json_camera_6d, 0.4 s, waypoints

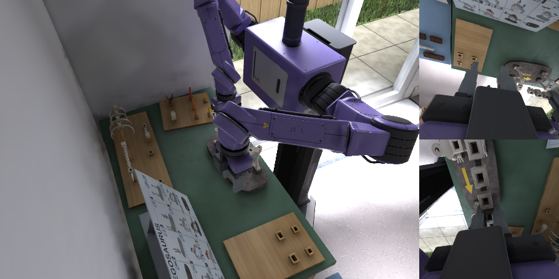R 60 -62 1143, 4 67 74, -88 37 -29, 18. L 62 105 812, 4 68 74, -46 -64 61, 40. Base. Camera 1822, -4 -67 -74
{"right": {"position": [0.060, -0.062, 1.143], "rotation": [0.473, 0.639, -0.607, -0.880, 0.373, -0.294], "gripper": 0.018}, "left": {"position": [0.062, 0.105, 0.812], "rotation": [-0.885, 0.368, -0.287, -0.464, -0.639, 0.613], "gripper": 0.040}, "base": [0.000, 0.000, 0.000]}

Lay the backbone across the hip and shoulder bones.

{"right": {"position": [0.101, -0.057, 1.153], "rotation": [0.474, 0.638, -0.607, -0.880, 0.376, -0.291], "gripper": 0.000}, "left": {"position": [0.062, 0.105, 0.812], "rotation": [-0.885, 0.368, -0.287, -0.464, -0.639, 0.613], "gripper": 0.040}, "base": [0.000, 0.000, 0.000]}
